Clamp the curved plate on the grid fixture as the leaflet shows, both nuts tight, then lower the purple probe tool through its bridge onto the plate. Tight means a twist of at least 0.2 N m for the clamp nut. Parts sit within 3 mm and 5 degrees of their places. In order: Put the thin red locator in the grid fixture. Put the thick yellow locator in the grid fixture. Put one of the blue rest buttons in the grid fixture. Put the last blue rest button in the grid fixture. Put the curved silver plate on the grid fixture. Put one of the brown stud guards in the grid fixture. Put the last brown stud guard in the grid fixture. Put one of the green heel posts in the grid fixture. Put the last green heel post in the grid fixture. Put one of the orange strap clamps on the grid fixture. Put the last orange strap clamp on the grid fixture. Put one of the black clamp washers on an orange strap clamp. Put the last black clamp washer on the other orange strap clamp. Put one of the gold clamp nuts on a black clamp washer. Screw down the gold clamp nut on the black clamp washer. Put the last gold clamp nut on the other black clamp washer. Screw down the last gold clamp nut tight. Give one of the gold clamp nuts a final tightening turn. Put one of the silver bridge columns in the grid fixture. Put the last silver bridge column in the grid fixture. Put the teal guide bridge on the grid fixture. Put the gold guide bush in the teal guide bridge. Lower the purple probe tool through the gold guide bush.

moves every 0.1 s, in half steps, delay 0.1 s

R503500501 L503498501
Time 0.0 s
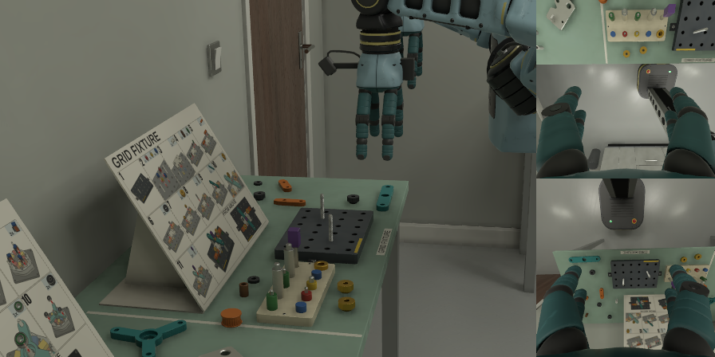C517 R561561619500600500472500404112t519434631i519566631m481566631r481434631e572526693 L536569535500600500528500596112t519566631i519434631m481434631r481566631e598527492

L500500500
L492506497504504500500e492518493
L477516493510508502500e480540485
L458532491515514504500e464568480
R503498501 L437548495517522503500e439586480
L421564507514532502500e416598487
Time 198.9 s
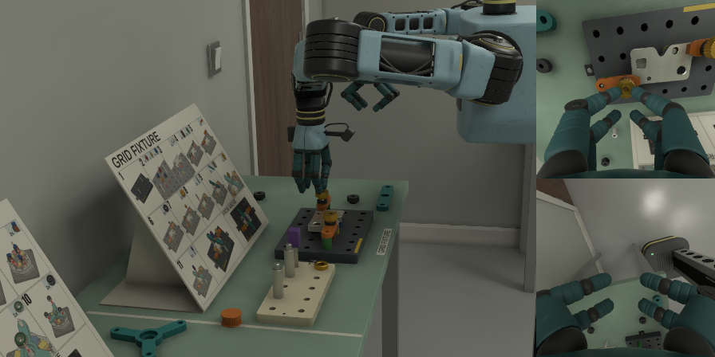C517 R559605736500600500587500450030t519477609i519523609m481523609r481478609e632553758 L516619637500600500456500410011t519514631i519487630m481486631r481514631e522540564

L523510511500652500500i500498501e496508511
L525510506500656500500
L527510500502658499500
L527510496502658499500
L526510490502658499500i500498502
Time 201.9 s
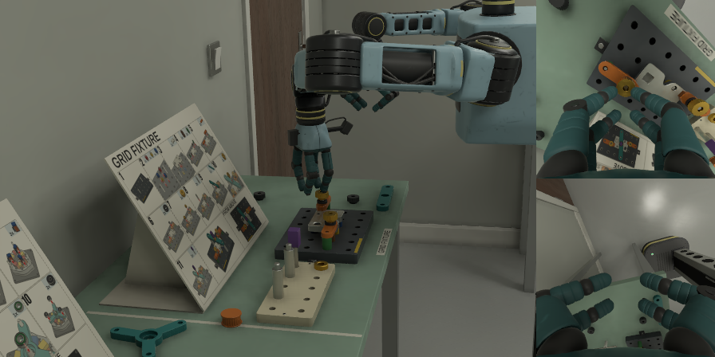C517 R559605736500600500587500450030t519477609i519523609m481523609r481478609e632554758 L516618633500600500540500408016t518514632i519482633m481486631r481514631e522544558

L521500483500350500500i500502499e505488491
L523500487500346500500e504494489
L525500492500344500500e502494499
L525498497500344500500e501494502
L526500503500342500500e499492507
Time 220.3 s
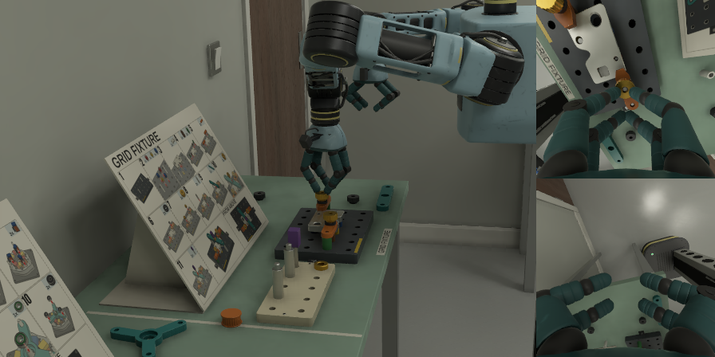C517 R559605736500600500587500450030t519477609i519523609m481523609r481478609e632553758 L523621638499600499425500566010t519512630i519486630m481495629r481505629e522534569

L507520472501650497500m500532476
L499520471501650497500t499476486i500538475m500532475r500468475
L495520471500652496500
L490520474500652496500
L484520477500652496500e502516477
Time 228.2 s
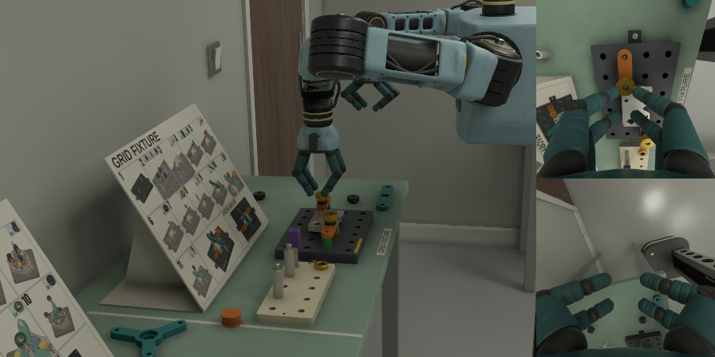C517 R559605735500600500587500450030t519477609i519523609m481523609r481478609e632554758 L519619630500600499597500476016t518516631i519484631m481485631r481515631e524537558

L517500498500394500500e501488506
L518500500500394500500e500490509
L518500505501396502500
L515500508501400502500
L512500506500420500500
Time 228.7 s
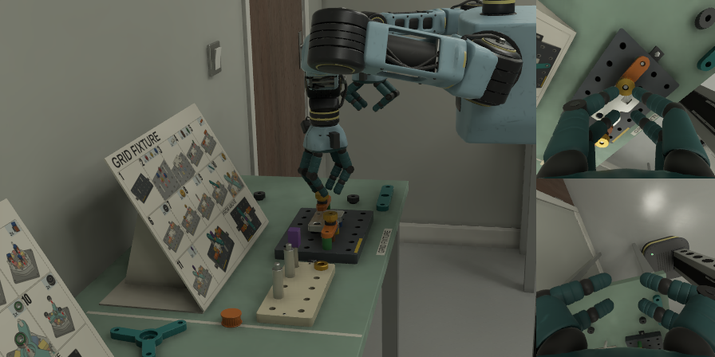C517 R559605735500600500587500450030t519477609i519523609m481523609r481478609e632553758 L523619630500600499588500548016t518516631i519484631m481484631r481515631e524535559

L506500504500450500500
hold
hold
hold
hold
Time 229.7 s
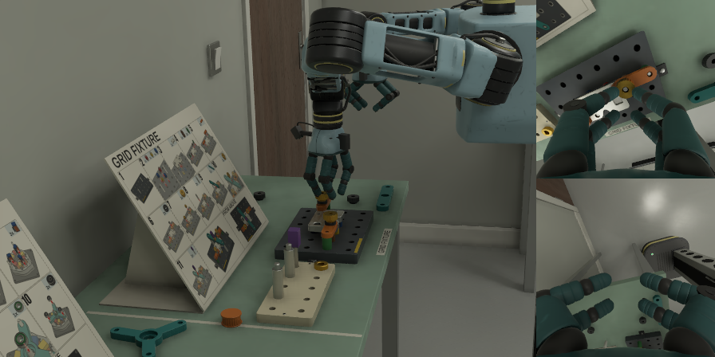C517 R559605736500600500587500450030t519477609i519523609m481523609r481478609e633553758 L524621631500600499565501576016t518516631i519484631m481484631r481515631e523535561

Lt501500500i500501500
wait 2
L500510496500508500500t500495500i500505500m500505500r500496500
L497514495499520498500
L494516492499542498500t500495500r500496500
L491518491499562498500i500505500m500503500r500497500e498510496
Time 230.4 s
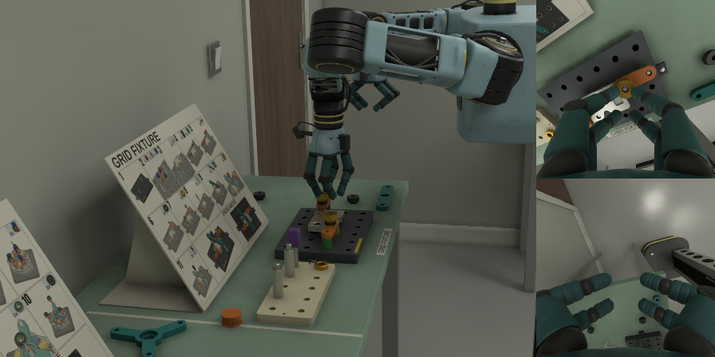C517 R559605735500600500587500450030t519477609i519523609m481523609r481478609e632553758 L524621631499600500570501572014t519514632i519484631m481488631r481512631e523536561

L490518489499572498500e499508498
L489518490498572496500t499493497i500507497m500507497r500494497
L489520490496572497500t499484492i500523489m500522488r500479488
L488518493496570497500t499477487i500534479m500532478r500469479
L492518493496552497500i500533480m500527481r500473481
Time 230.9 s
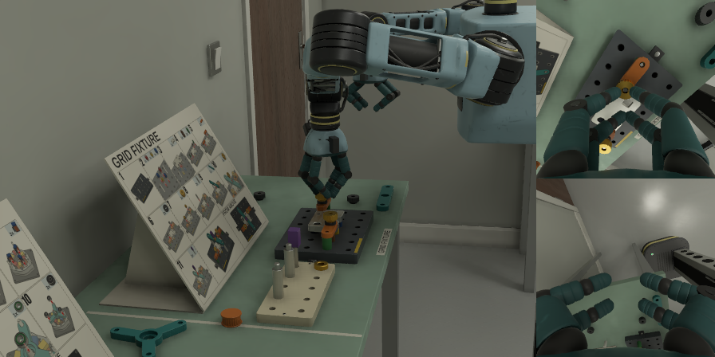C517 R559605735500600500587500450030t519477609i519523609m481523609r481478609e632553758 L522621630499600501595501532010t520512630i519487630m481495629r481506628e524536559

Lt499475486i500535478m500528480r500472480
hold
hold
hold
L498518496497522499500
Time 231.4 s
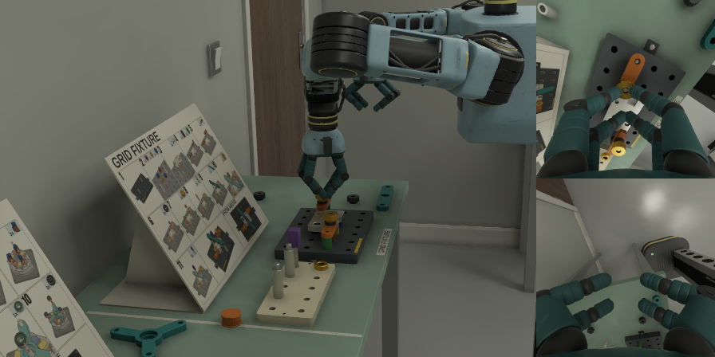C517 R559605735500600500587500450030t519477609i519523609m481523609r481478609e632553758 L521621630499600501599501515010t521512630i519487630m481495628r481505628e524537558

L496518495497538499500
L496518495495536498500
L497518495495524498500
hold
Lt497475486m500529479r500471480
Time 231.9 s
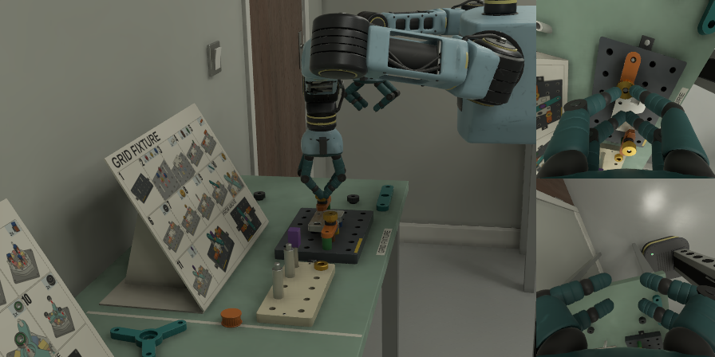C517 R559605735500600500587500450030t519477609i519523609m481523609r481478609e632553758 L520621630499600501600501498009t521512630i519487630m481495628r481505628e524537558

hold
hold
L500512496t498477488i500533481m500526482r500474483
L500506496t499487494i500520491m500513492r500487493
L500500496t499499499i500504499m500496501r500504501
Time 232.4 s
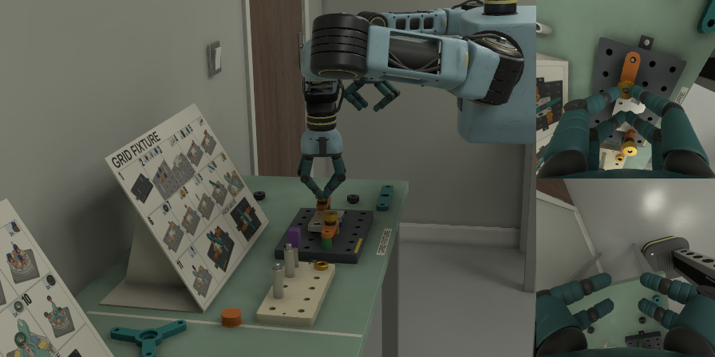C517 R559605736500600500587500450030t519477609i519523609m481523609r481478609e632553758 L520621630499600501600501498009t521512630i519487630m481495629r481505628e524537558

L500492496497502499500t499503501i500498502m500489503r500510503
L503476492497496499500t498504501i500497501m500490502
L506460488500486500500i500496502
L508454476500462500500i500498500e516474477
L513460463500438500500t499500500e520474464
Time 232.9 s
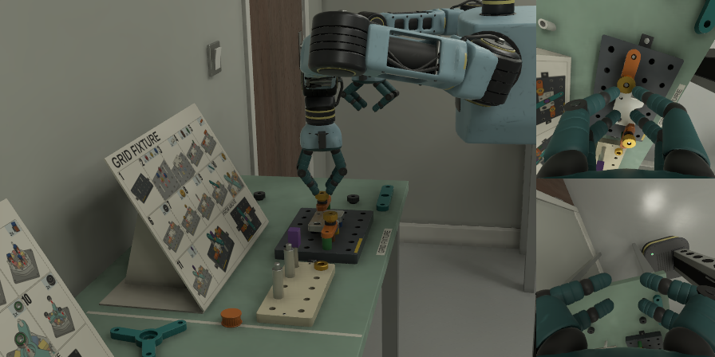C517 R559605736500600500587500450030t519477609i519523609m481523609r481478609e632553758 L520617629500600500600500502016t519516631i519484631m481485631r481514631e524536557

L513470449500414500500r500501500e525478455
L516478441500398500500
L516486437500390500500
L518494436499388498500
L518500436499386498500e533502444
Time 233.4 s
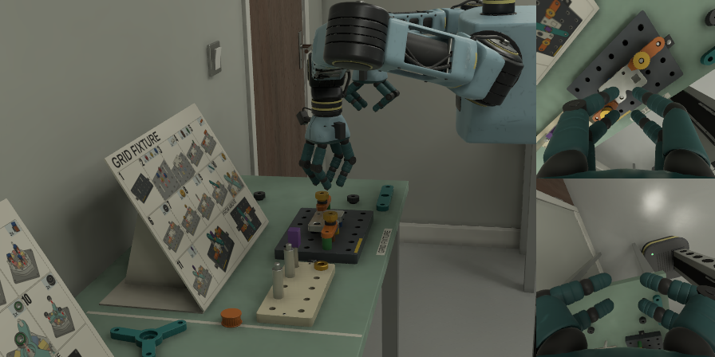C517 R559605735500600500587500450030t519477609i519523609m481523609r481478609e632553758 L523611618499600500579500561016t518516631i519484631m481484631r481516631e530532547

L518506436499388498500
L518514440498394501500e530520448
L516520446498404501500e527534449
L512526456498424501500
L509528469499444498500
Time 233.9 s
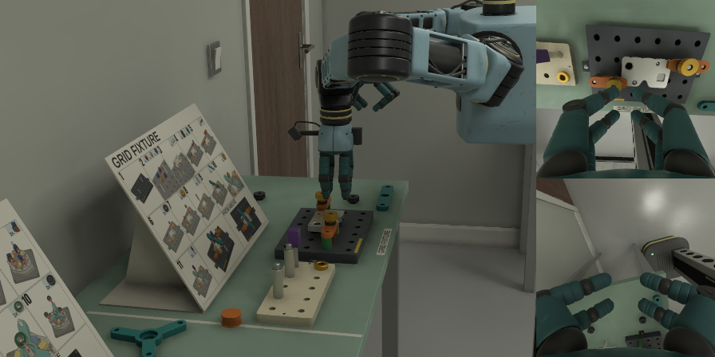C517 R559605735500600500587500450030t519477609i519523609m481523609r481478609e632553758 L526613606500600500516500599016t518516631i519484631m481484631r481516631e536535535

L507528481500468500500
L505524491500484500500e499520494
L503518496e496520497
L501510497e497518499
L501506497e498512501
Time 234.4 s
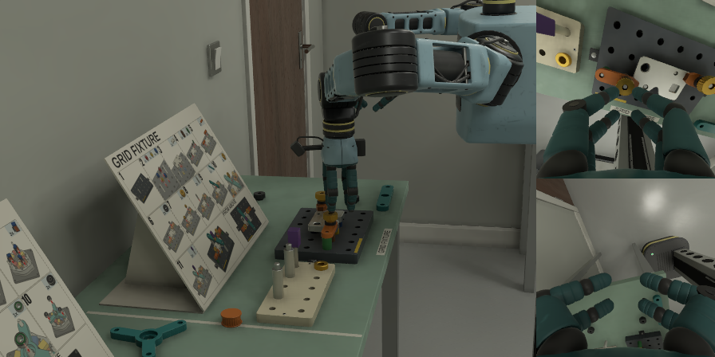C517 R559605735500600500587500450030t519477609i519523609m481523609r481478609e632553758 L527618603500600500496500600016t518516631i519484631m481484631r481516631e538540531

Le499504503
hold
hold
hold
L502508499
L504516498
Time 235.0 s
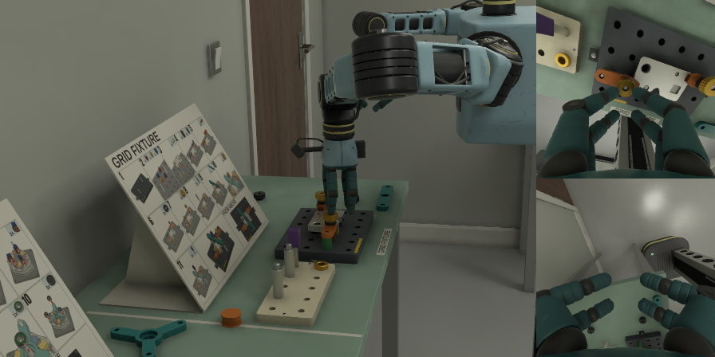C517 R559605735500600500587500450030t519477609i519523609m481523609r481478609e632553758 L527619603500600500496500600016t518516631i519484631m481484631r481516631e538541531

L504516498
hold
hold
Li500500501
hold
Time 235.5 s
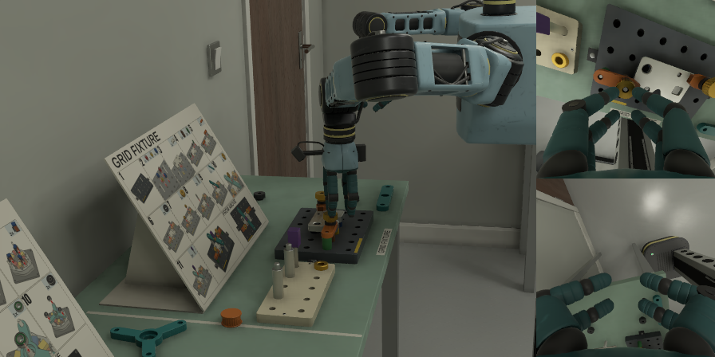C517 R559605735500600500587500450030t519477609i519523609m481523609r481478609e632553758 L527621603499600500496500600015t518516631i519484631m481484631r481516631e537542531

hold
L501510497499508498500t500495500i500504501m500505500r500494500
L502514495499518498500i500504500
L500518491499540498500t500495500i500505500
L498522487499564498500t500495500m500503500
L496522482501596497500
L499502498500496500500t500498499i500500501r500498499e499500498
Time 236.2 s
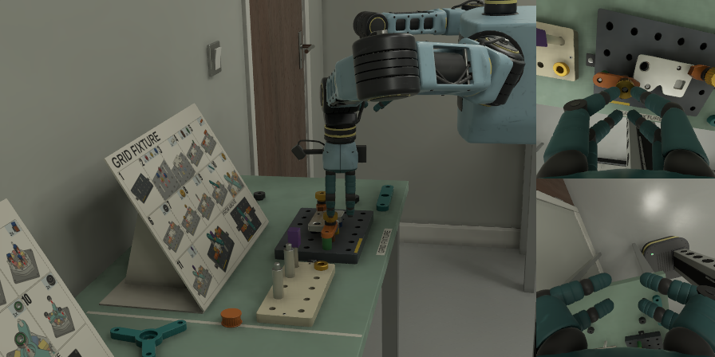C517 R560605736500600500587500450030t519477609i519523609m481523609r481478609e632553758 L527621603498600499514501599012t519514632i519486631m481489631r481510631e538542531

Lt500496498i500505499m500504498r500494498e495496507
hold
L500502500
Lt500497499r500498499
hold
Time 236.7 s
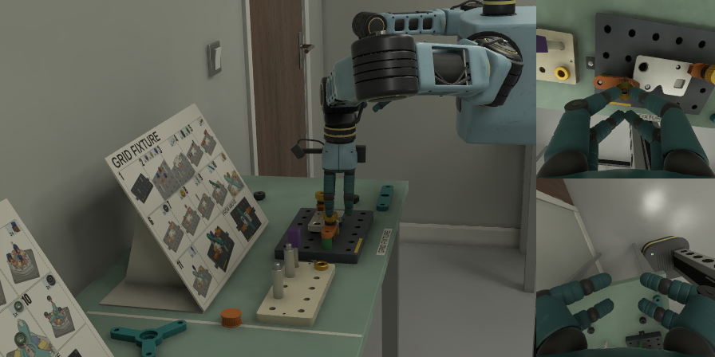C517 R559605736500600500587500450030t519477609i519523609m481523609r481478609e632554758 L526620603498600499513501599010t519512631i519486631m481492630r481506630e538542531

L501498497501498497500t500498500i500503499m500501500r500501500
L501490497502498495500t500501500i500501500m500496501r500505501
L502486495t500503500i500499500m500493501r500509501
L504486494503500496500t500504500i500498500m500493501r500508501
hold
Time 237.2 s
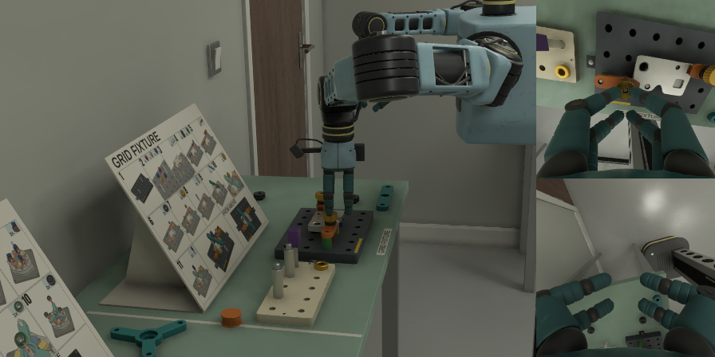C517 R559605735500600500587500450030t519477609i519523609m481523609r481478609e632554758 L526619602500600500512500599011t518513631i519486631m481489630r481510631e538542530

hold
hold
hold
L502510499
L503520501
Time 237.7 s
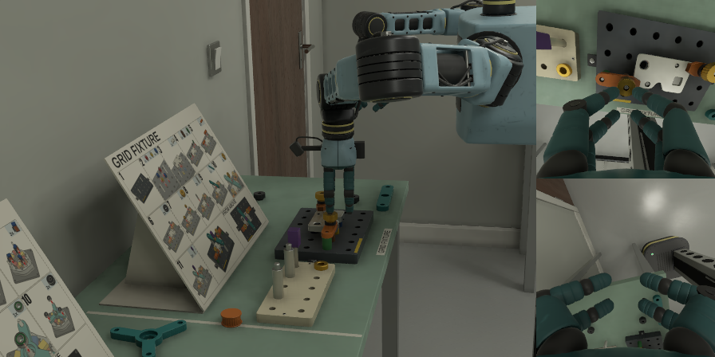C517 R559605735500600500587500450030t519477609i519523609m481523609r481478609e632553758 L527618602501600501512499599016t518516631i519484631m481485631r481515631e539542529

L503520501
hold
hold
hold
hold
L501508497499508498500t500496500i500504500m500505500r500494500
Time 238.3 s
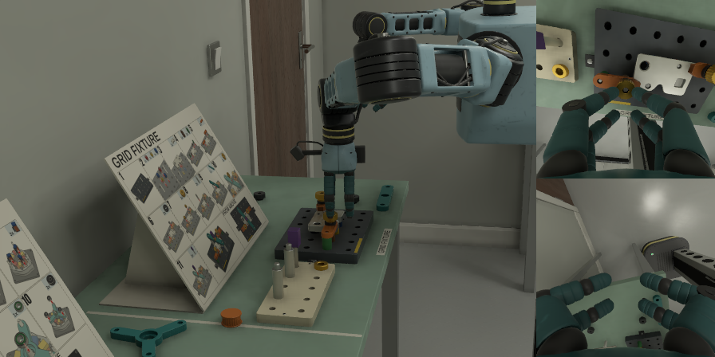C517 R559605735500600500587500450030t519477609i519523609m481523609r481478609e632553758 L527621602500600501512499599016t518515631i519484631m481484631r481515631e538543530

L500514496500518500500
L500516491500542500500m500505500
L498516487500566500500t500496500i500505500
L494516483499596498500e507520488
L490516480498620496500t499500500i500501500r500499499e507520488
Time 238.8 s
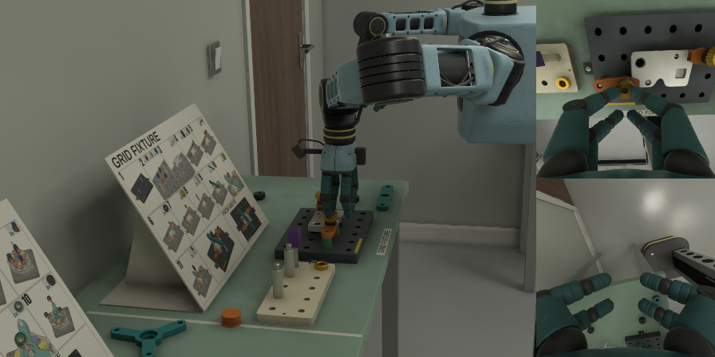C517 R559605736500600500587500450030t519477609i519523609m481523609r481478609e632553758 L526621602499600501536500593012t519513631i519485631m481490631r481510631e539543529

L486518480498638496500t500490496i500517493m500517492r500482491e506516490
L481518483498644496500t500481490i500530483m500531481r500469480e504508494
L480518485498648496500t499477487i500536478m500533476r500467476e500506500
L478518491499644498500i500534479m500531478r500470478e495502504
L480518494499626498500t499478488m500530479r500471479
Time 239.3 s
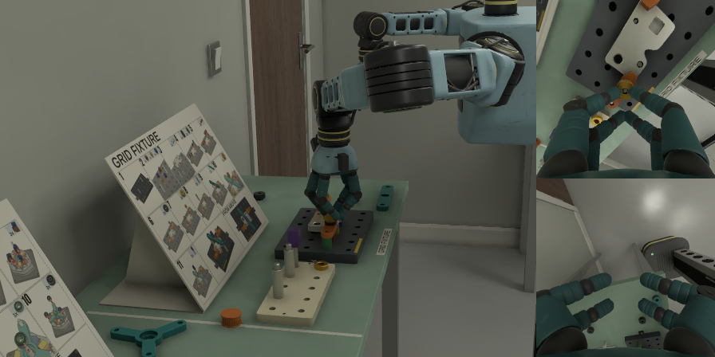C517 R560605735499600500587500450030t519477609i519523609m481523609r481478609e632554758 L523621599499600501597500524010t520512630i519486630m481495629r481504629e541545527

L483518497497600499500i500533480m500529479
L488518499497562499500
hold
L497518499497514499500t498477488i500534479m500530478r500470478
L497502499500500500500
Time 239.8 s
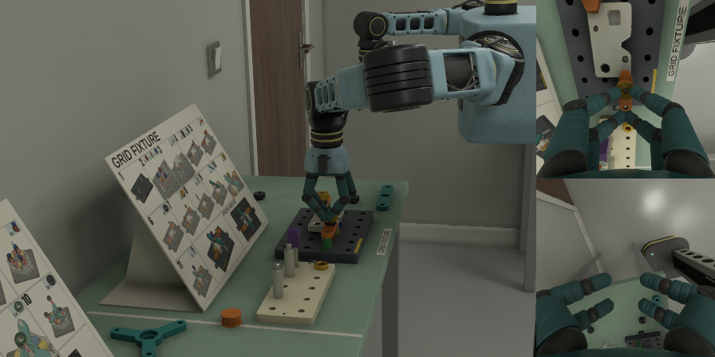C517 R560605735500600500587500450030t519477609i519523609m481523609r481478609e632553758 L521621599500600502596500471010t520512630i519487630m481494629r481504629e541545527

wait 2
L499502498
hold
Lt499476487
L499496498496500502500t499480490i500529484m500525483r500476484
L499488498495498503500t499491496i500514494m500509494r500492495
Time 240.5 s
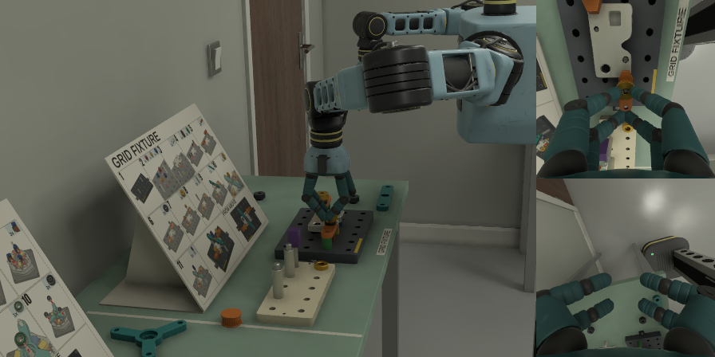C517 R559605735500600500587500450030t519477609i519523609m481523609r481478609e632553758 L521621599501600502596500472009t520513630i519487630m481494629r481504629e541545527

L501486497495480503500t499501500i500501500m500493501r500508501
L505486496496454502500t499503501i500497501m500490502r500511502
L512492497498424501500t499504501
L519498498500400500500t500503501
L521500501501386502500e502498499
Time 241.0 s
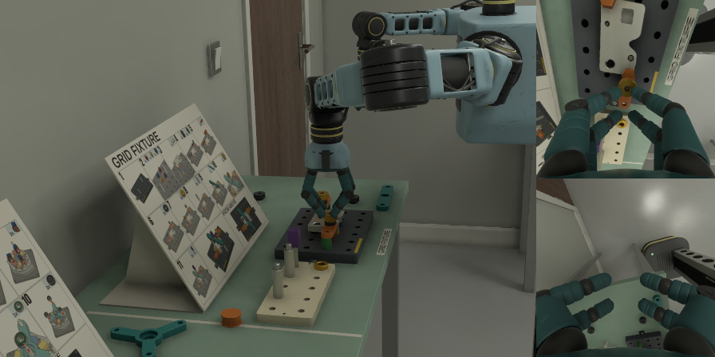C517 R559605735500600500587500450030t519477609i519523609m481523609r481478609e632553758 L521619598500600499600500492013t519515631i519486630m481487631r481513631e541545527

L520500506501380502500m500499500e497496504
R502500499 L518500509501378502500e495494507
L517500512500378500500e489496510
L515500513500378500500e488496512
L513500514500378500500e486498513
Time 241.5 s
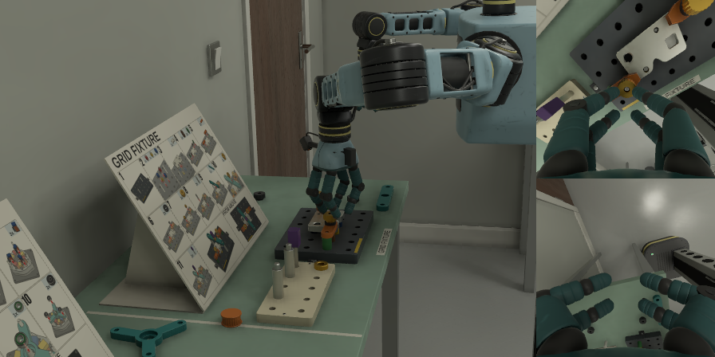C517 R559605735500600500587500450030t519477609i519523609m481523609r481478609e632553758 L525619600499600499573501569015t519516631i519484631m481484631r481515631e540544527

L510500515501386502500e488496512
L507500514501396502500e488496512
L503500512501426502500
hold
L501500502502484499500
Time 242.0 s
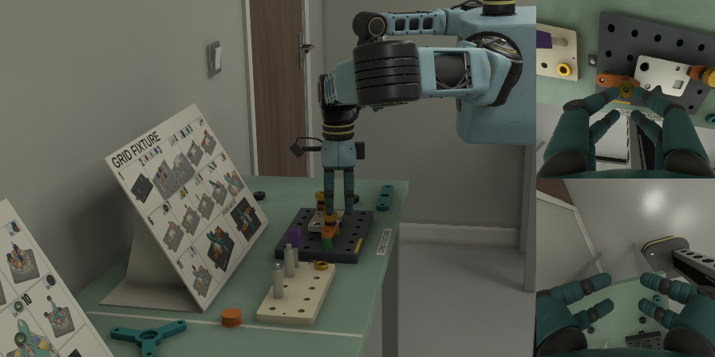C517 R559605735500600500587500450030t519477609i519523609m481523609r481478609e632553758 L526619603499600499505501600015t519516631i519484631m481484631r481515631e538544530

hold
hold
L504500498500500500500
hold
hold
hold
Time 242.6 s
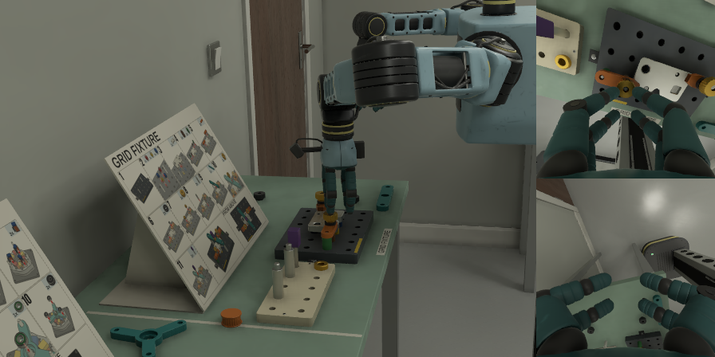C517 R559605735500600500587500450030t519477609i519523609m481523609r481478609e632553758 L526619603500600500497500600015t519516631i519484631m481484631r481515631e538544530

L504508498
L505516497
hold
L504510498
hold
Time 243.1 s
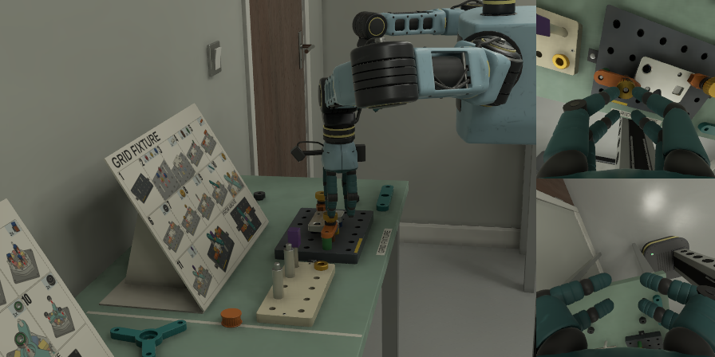C517 R559605735500600500587500450030t519477609i519523609m481523609r481478609e632553758 L527621603499600499497501600015t519516631i519485631m481484631r481515631e538544530

hold
hold
L503508496500508500500t500495500i500504500m500505500r500495500
L502512495500518500500
L502512490499540498500m500505500r500495500
L500514487499564498500t499495500i500505500
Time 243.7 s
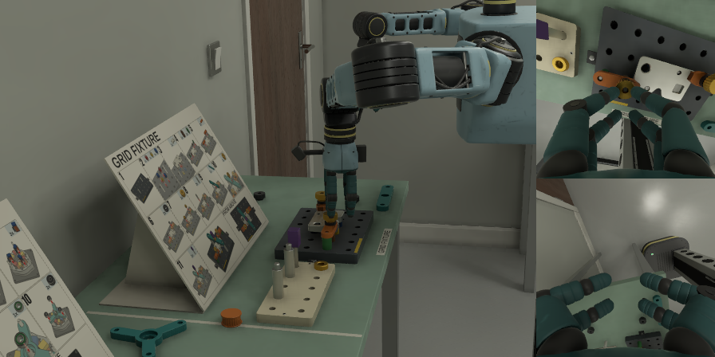C517 R559605736500600500587500450030t519477609i519523609m481523609r481478609e632553758 L527621603498600500503500600014t519514631i519484631m481488631r481512631e538544530

L498514481498596496500t499496500
L494514478498622496500i500502500e510504489
L489516477498638496500t499490496i500516494m500516493r500484493e511502490
L485516478497644495500t499482490i500528484m500528483r500472483e507500492
L482516482496646495500t499480490i500530483m500527483r500473483e501502497
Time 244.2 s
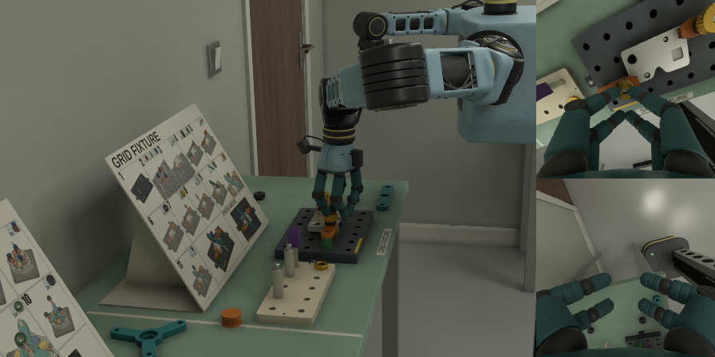C517 R559605736500600500587500450030t519477609i519523609m481523609r481478609e632553758 L525620600498600500570501572009t520511631i519486631m481494630r481506630e540545528

L481516485496644495500t499483491i500527485m500522486r500478486e495502504
L481516489496626497500i500527486m500521487r500479487e493500508
L485516492496600497500t498484492i500526486r500480487
L490516494496564497500t498482492i500527486m500522486r500478486
Lt497481490i500529484m500524484r500476484
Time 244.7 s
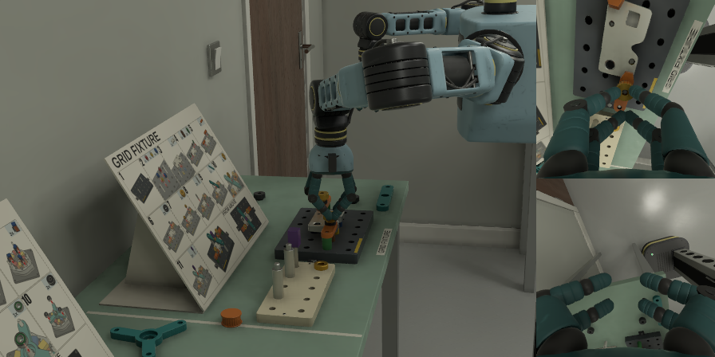C517 R559605736500600499587500450030t519477609i519523609m481523609r481478609e632553758 L522620599499600501600501493009t521512630i519486630m481495629r481505629e541545527

Lt497480490i500530483m500525483
hold
Lr500475483
L499516489496502500500m500525483
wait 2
L496516491496522500500
L494516492496538500500
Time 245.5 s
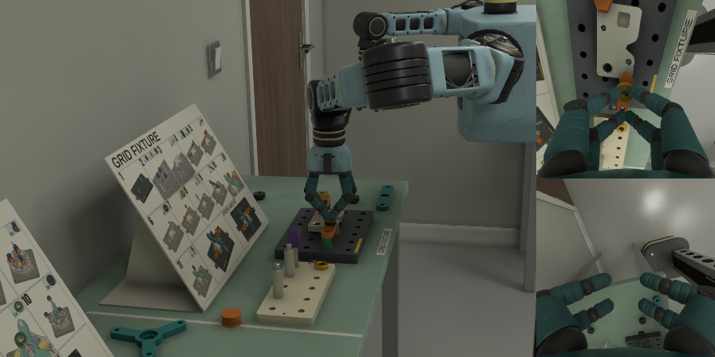C517 R559605736500600499587500450030t519477609i519523609m481523609r481478609e632553758 L522621599499600501599501484009t521512630i519486630m481495629r481505629e541545527

L494516492496538500500
hold
hold
hold
hold
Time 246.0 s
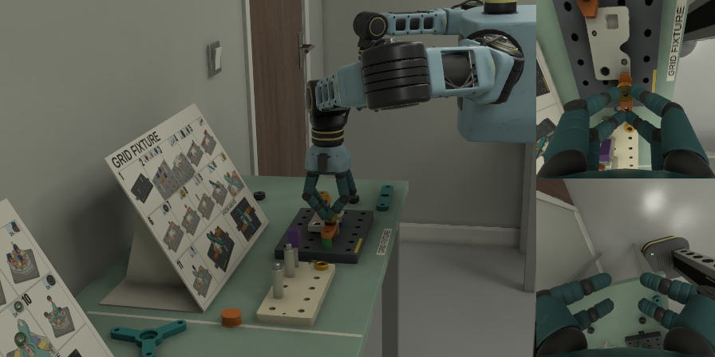C517 R559605736500600500587500450030t519477609i519523609m481523609r481478609e632553758 L521621600500600501595501468009t521512630i519486630m481495629r481505629e541545527

L497510490t498480490
L497506490t498485493i500523489m500518489r500483489
L497500490t498495498i500510497m500502498r500498498
L497492490t498503501i500499501m500491502r500509502
L498476486t498504501i500498501m500490502r500510502
L492462479498496501500t498504501i500497501
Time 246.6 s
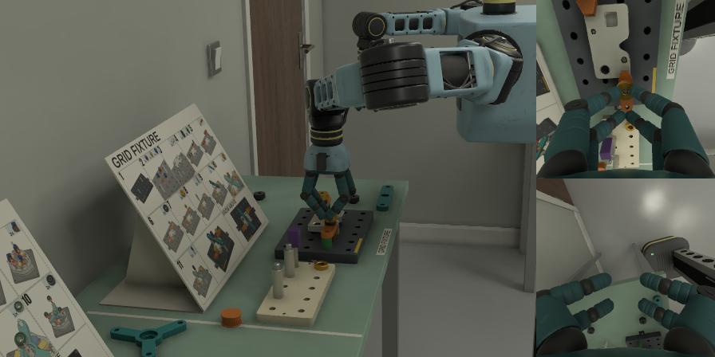C517 R559605736500600500587500450030t519477609i519523609m481523609r481478609e632553758 L521620599500600500594500467010t520513631i519487630m481491630r481509630e540545527

L480454454498488501500
L463456423500480500500t499501500i500499500
L441468386500470500500
L429482363500464500500
L426496356498462501500
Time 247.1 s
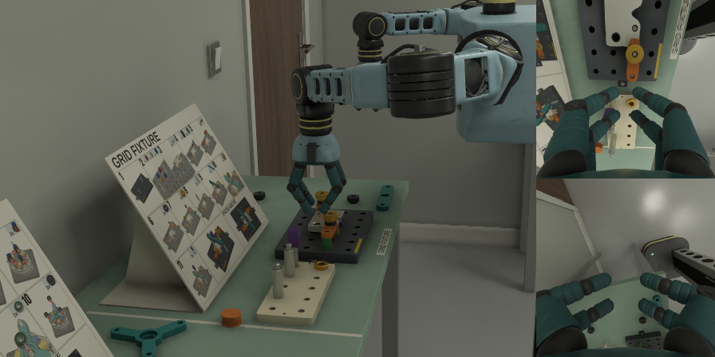C517 R559605736500600499587500450030t519477609i519523609m481523609r481478609e632553758 L513612585500600500598500478016t519516631i519484631m481485631r481515631e549546520

L432508364498466501500
L449518394498472501500
L464524426498480501500
L480526459
L490524480
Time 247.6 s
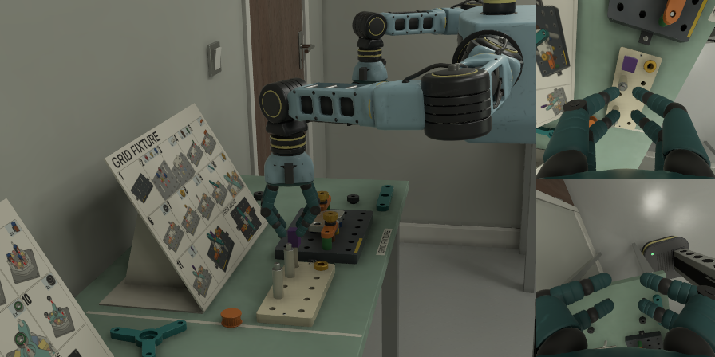C517 R559605735500600500587500450030t519477609i519523609m481523609r481478609e632553758 L501614563500600501600500499016t519516631i519484631m481485631r481515631e560552514

L498518492498498501500
L501512497
hold
hold
hold
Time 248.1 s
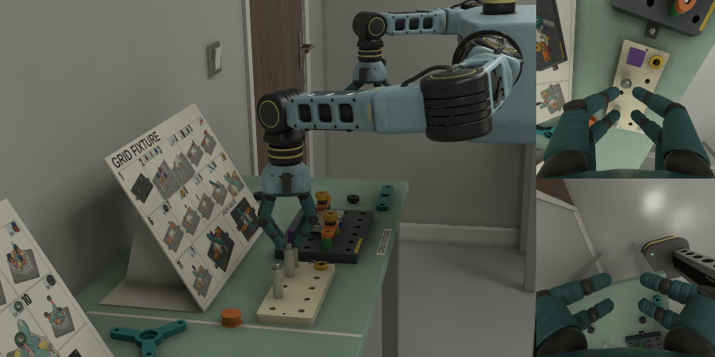C517 R559605735500600500587500450030t519477609i519523609m481523609r481478609e632553758 L501617561500600500600500500016t519516631i519484631m481485631r481515631e560553514

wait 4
L503500501
hold
hold
L503502501t500506500i500493500m500493500r500507500
L504508503
L504522503i500495500
L503538501
L500550500
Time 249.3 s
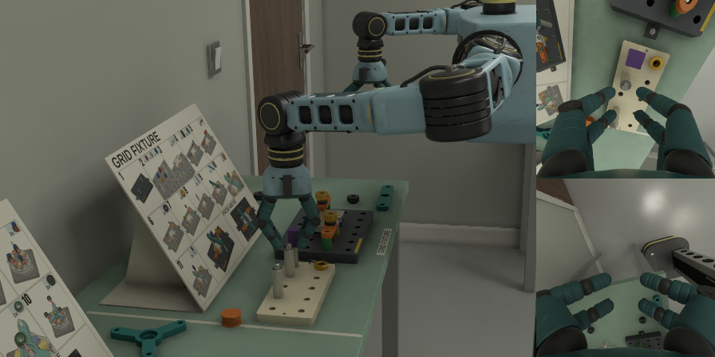C517 R559605735500600500587500450030t519477609i519523609m481523609r481478609e632553758 L501619562500600500600500500027t519522631i519479631m481479631r481521631e559553514

L502554499
L502546499
L502536499
L502520499
L502510499
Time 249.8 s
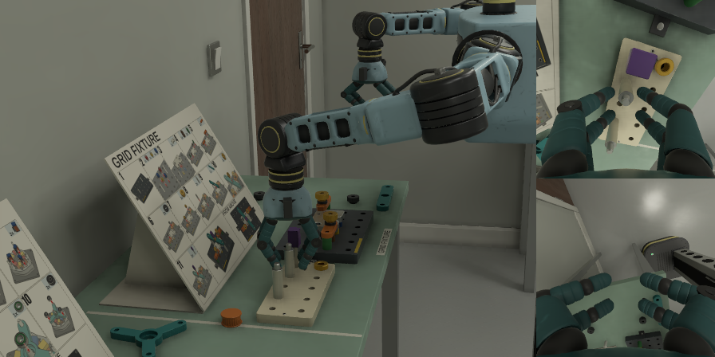C517 R559605735500600500587500450030t519477609i519523609m481523609r481478609e632553758 L501629562500600500600500500028t519522631i519478631m481478631r481522631e557553515

hold
hold
hold
Lt500495500i500505500m500505500r500495500
L502500499
Lt500495500i500505500m500505500r500495500
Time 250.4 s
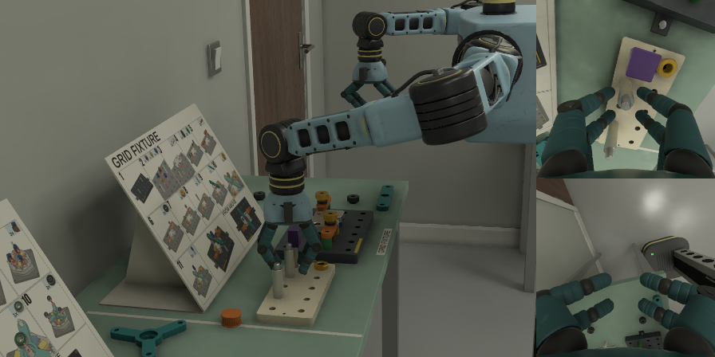C517 R559605735500600500587500450030t519477609i519523609m481523609r481478609e632553758 L501630562500600500600500500026t519521631i519479631m481479631r481521631e557553515

Lt500495500i500505500m500505500r500495500
Lt500495500i500505500m500505500r500495500
Lt500498499i500504499m500504499r500496499
Lt500495498i500508497m500508497r500493497
L502498499t500492496i500513494m500511495r500490495
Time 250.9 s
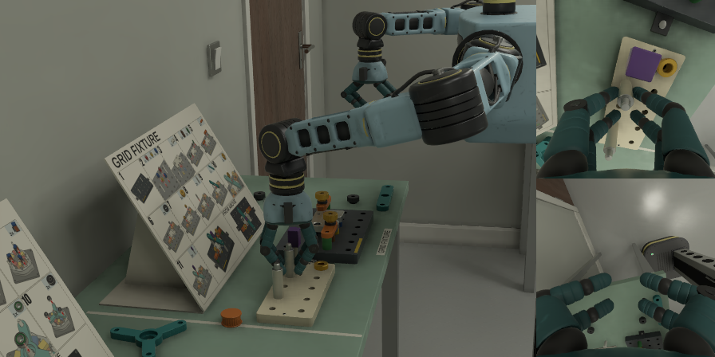C517 R559605735500600500587500450030t519477609i519523609m481523609r481478609e632553758 L501630562500600500600500500015t519515631i519484631m481486631r481514631e557553515

L502486499i500512495
L503470501t500491497i500513495m500507497r500493497
L497446504500502500500
L489428510500506500500
L464414531500516500500
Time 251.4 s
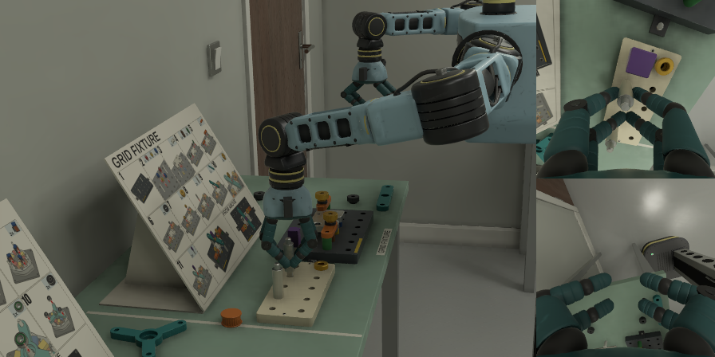C517 R559605735500600500587500450030t519477609i519523609m481523609r481478609e632553758 L501627562499600500600501500013t519514631i519486631m481494628r481507627e558553514

L434410556500530500500
L412426589499546498500
L404448615500560500500e382450597
L427480639500574500500e389460607
L460504652501582502500e408472604
